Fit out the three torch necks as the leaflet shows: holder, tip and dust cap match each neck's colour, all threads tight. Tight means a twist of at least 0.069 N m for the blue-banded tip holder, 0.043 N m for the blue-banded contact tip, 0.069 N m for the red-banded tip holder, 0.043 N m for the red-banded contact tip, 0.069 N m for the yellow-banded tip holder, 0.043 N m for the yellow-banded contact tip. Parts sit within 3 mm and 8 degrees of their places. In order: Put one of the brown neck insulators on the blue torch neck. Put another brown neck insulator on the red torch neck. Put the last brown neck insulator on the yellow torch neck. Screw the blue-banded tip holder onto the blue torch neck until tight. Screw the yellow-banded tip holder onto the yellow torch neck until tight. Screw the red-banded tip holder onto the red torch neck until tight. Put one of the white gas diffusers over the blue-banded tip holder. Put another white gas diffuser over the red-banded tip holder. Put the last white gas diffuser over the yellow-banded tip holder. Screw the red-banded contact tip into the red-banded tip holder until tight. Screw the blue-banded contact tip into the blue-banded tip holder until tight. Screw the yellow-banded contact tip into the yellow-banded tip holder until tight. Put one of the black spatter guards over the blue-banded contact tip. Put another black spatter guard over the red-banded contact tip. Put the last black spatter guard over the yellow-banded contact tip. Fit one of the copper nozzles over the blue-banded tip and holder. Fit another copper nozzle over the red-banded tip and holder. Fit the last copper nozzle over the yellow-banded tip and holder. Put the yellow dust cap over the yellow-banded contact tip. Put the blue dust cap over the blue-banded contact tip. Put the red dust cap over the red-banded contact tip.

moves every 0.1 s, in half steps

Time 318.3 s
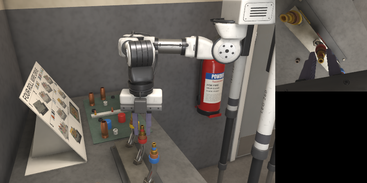C522 R499589387501600501600500491023e492542477

R500500500500500500492
hold
hold
hold
R500500500500500500493
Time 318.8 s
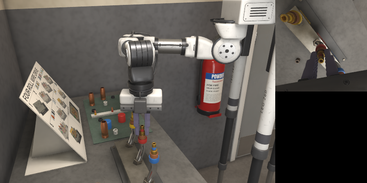C522 R499589387501600501600500491016e492542477

hold
R500500500500500500493
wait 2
R500500500500544500500
R500498500500588500500
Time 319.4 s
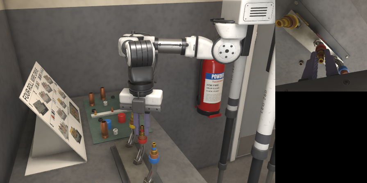C522 R499589387501600501598500479016e492542477

R500498500500604500500
R500498500500604500500e500496500
R500498500500604500500
R500498500500604500500
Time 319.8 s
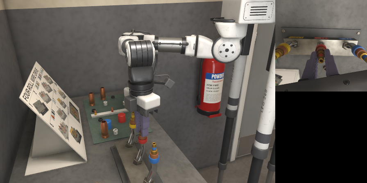C522 R499589387500600501546500411016e492540477

R500498500500606500500
R500496500500606500500
R500496500500604500500
R499496498500604500500
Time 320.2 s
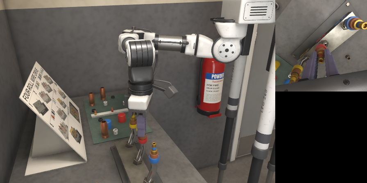C522 R498589387500600501470501405016e492537478

R499496498500604500500
R499496498500604500500
R499496498500606500500
R499496498500606500500
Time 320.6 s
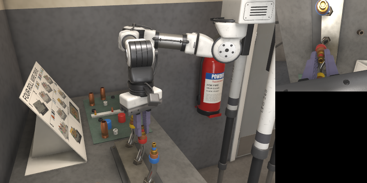C522 R499589387501600501411501454016e493534478

R499496498500604500500
R499496498501604502500
R499496498501606502500
R499496498498606501500
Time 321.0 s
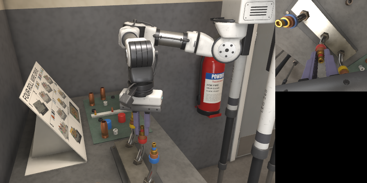C522 R499589387501600502402500521016e493530477

R499496498498604501500
R499496498501604502500
R499496498501606502500e504484498
R499496498500606500500
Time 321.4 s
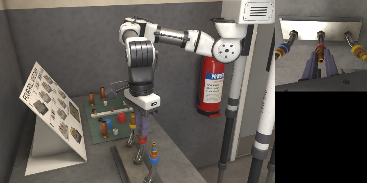C522 R499589387500600501455499589017e494527477

R499496498498604501500
R500496500501606502500
R502496499500606500500
R502498499500598500500
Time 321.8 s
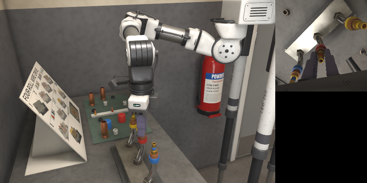C522 R499589387500600501530499595017e495522477

R500498500500562500500
hold
hold
R499498498500502500500
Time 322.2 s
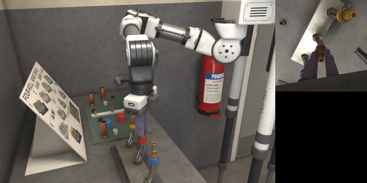C522 R499589387500600501547499588016e496520477

hold
hold
R500498500500500500512
hold
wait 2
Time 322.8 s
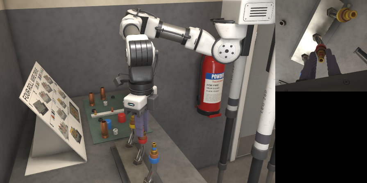C522 R499588387500600501547499588028e496520477

hold
hold
R500498500
R500476500
R498450501
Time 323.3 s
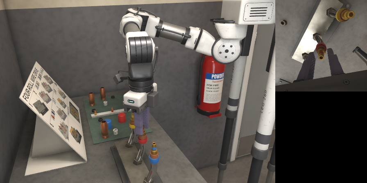C522 R499586387500600501547499588028e496519477

R494426507500496500500
R490416520500490500500
R476440549500484500500e514488549
R462476575500480500500e512512574
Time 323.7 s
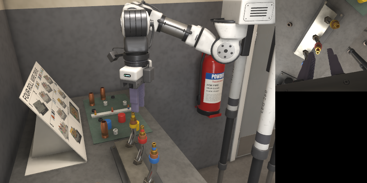C522 R495571395500600501539499592028e499513483

R455510587500478500500
R455530589500478500500
R456540586500478500500
R456544585500478500500
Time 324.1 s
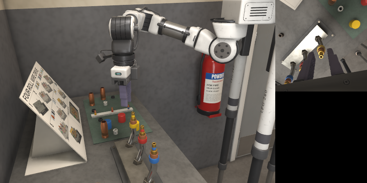C522 R485577414500600500523500597028e503519501

R456546585503478501500
R457548584503478501500
R460554580500478500500
R462560575500478500500
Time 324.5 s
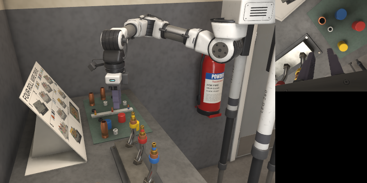C522 R476588432500600501507499600028e509527515

R468572564500482500500
R474582548501488502500
R486588526e505552515
R495588509500498500500
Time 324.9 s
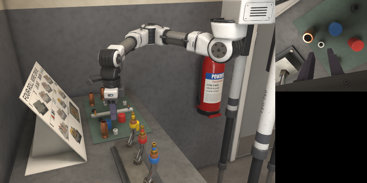C522 R472607440500600501499499600028e512537521

R500572500
R499550498
R500526500
hold
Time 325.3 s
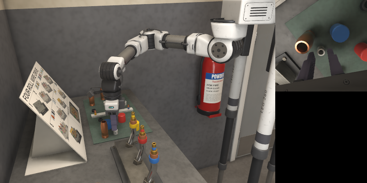C522 R471616441500600501499499600028e511543521

R502500499
hold
R500500500
R499510498
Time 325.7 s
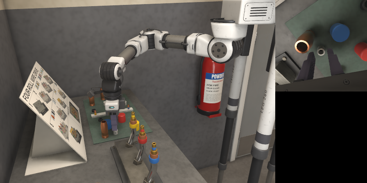C522 R472616441500600501499499600028e511543521

R501518497
R502522499
R501522502
R500518500
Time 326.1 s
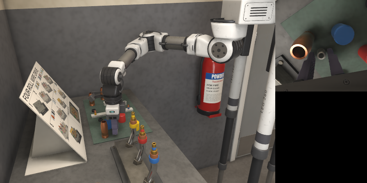C522 R472621440500600501499499600028e511546520

R500514500
hold
R500502500
R500500500500500500492
hold
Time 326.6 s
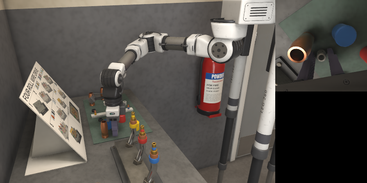C522 R472622440500600501499499600028e511547520

hold
R500500500500500500492
R500500500500500500492
hold
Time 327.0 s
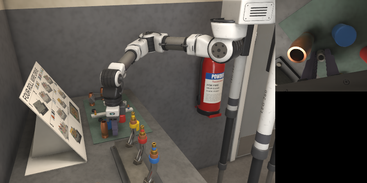C522 R472622440500600501499499600018e511547520

hold
R500500500500500500492
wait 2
R500474500
R500444500
R500418500
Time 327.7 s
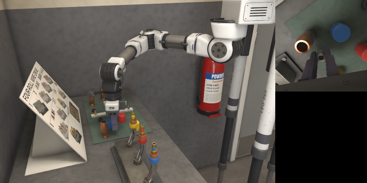C522 R472614440500600501499499600017e511543520

R500402500
R503394492
R509396482
R518406463
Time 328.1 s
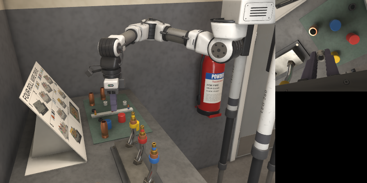C522 R473592437500600501499499600017e512532520

R527420443
R533440425
R540458411e464480437
R544472405
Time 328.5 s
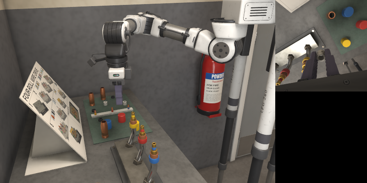C522 R481579420500600501498499600017e506524509

R545484402
R545488402
R545490402
R547490401
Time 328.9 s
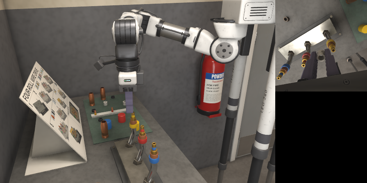C522 R491577399500600501498499600017e499520491

R547490401
R545490402
R545494402
R544502405
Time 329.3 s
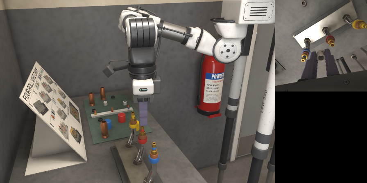C522 R501575377500600501498499600017e495518470

R539510413
R528522441
R515530466
R506522489e497518488
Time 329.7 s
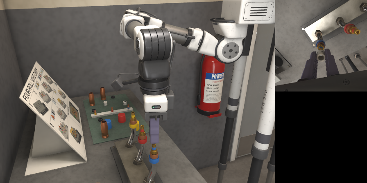C522 R506580366500600501498499600017e495519456

R501508497
hold
hold
R500504500
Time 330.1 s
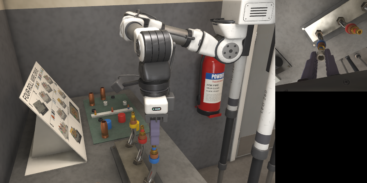C522 R506580366500600501498499600017e495521456

R498506501
R498510501
R500512500
R502516499
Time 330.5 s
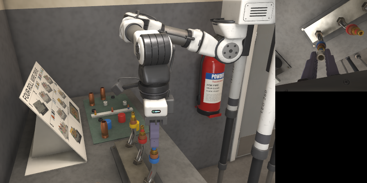C522 R506582366500600501498499600017e495521456

R500522500
R500522500
R500516500
R500510500
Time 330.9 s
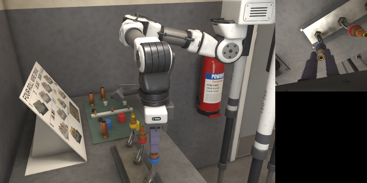C522 R506586366500600501498499600017e494523455

hold
hold
R500502500500500500512
hold
hold
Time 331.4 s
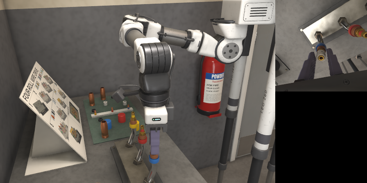C522 R506587366500600501498499600029e494523455

hold
R500484500
R500458500
R498432510
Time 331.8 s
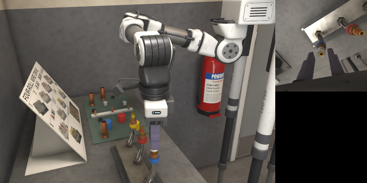C522 R506581366500600501498499600029e495521456

R495416527
R488428554
R482462584
R478496601e503504600
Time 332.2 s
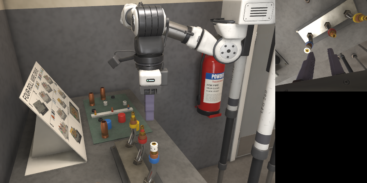C522 R503569380500600500498500600029e496515467

R478516605e506516608
R478528605e512520607
R480532604e519522606
R480534604e527522605
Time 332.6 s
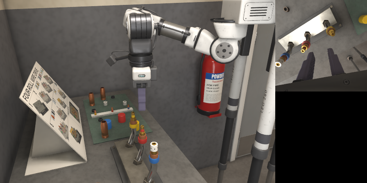C522 R499574400500600500498500600029e499519491

R480534604e533524599
R478534605500502500500e540530600
R478532605
R478532605
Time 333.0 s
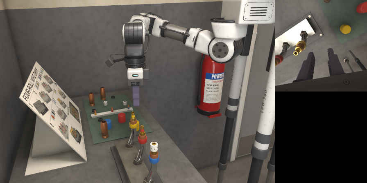C522 R494581423500600500499500600029e508525513

R479534602
R479534602
R479532602
R477532603
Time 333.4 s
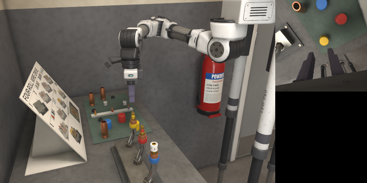C522 R490589445500600500499500600029e522530531

R477534603
R480534604e568530552
R480532604
R478534605503500501500
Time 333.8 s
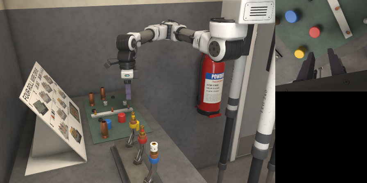C522 R485597471501600500499500600029e538536543

R477534603
R479534602
R479536602
R478540599
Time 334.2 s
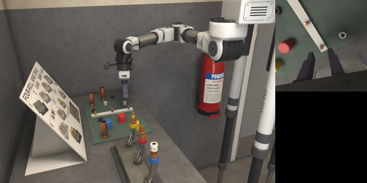C522 R480605493500600500499500600029e550540549

R480546593
R485548573e524528509
R492546544
R496534520
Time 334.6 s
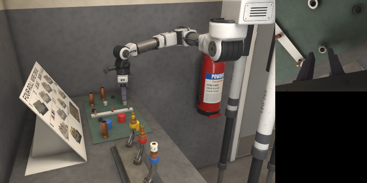C522 R478615507501600500499500600029e556546551

R499516507
R500504500
hold
hold
R499510498
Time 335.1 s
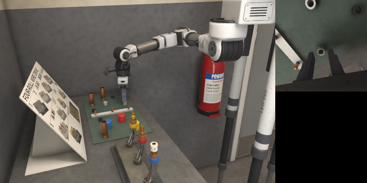C522 R478616507500600501499499600029e556547551

R501518497
R502522499
R500522500
R500518500
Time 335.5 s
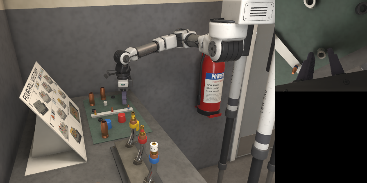C522 R478620507500600501499499600029e556549551

R500514500
hold
R500502500
R500500500500500500492
hold
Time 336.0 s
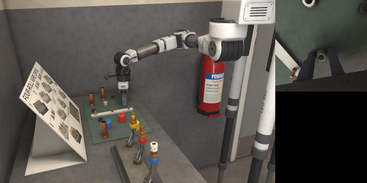C522 R478622507500600501499499600029e556550551

hold
hold
R500500500500500500492
hold
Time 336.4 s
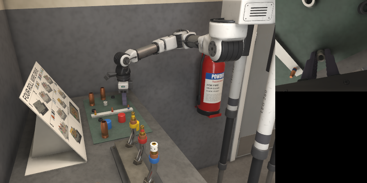C522 R478622507500600501499499600018e556550551

R500500500500500500492
hold
hold
hold
R501474497
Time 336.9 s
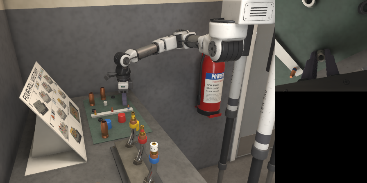C522 R478622507500600501499499600017e556550551

R501448488
R507434464
R511432438
R514440416
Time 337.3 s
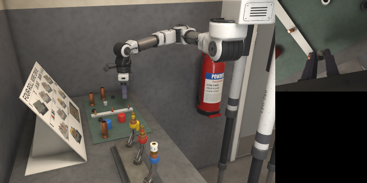C522 R479607497500600501499499600017e554543550

R518450406e457484485
R518458401e451486481
R518464401
R519466399
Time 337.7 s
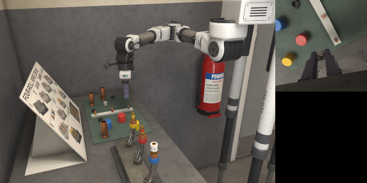C522 R483599476500600501499499600017e543538546

R519466399
R519468399
R519468399
R517466399
